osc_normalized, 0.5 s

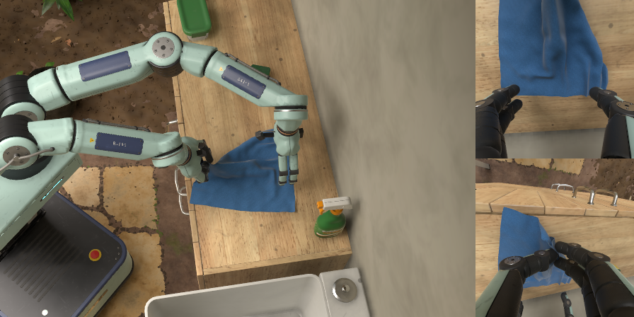R 476 460 898, 7 42 -91, -72 65 25, 0, tips 0 -6 173, 15 9 176, -15 8 176. L 649 614 898, 1 -1 -100, -69 72 -1, 128, tips 0 76 177, 15 -75 179, -15 -74 178. Camera 1002 -119 2509, -25 36 -90, 81 59 1

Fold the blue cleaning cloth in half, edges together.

[0.001, 0.000, 0.000, 0.000, 0.000, 0.000, 1.00, 0.000, 0.000, 0.000, 0.000, 0.000, 0.000, 0.000, 0.000, 0.000, -0.286, 0.228, 0.060, 0.013, 0.007, 0.015, -0.30, 0.000, -0.072, 0.001, 0.000, 0.069, 0.000, 0.000, 0.096, 0.000]
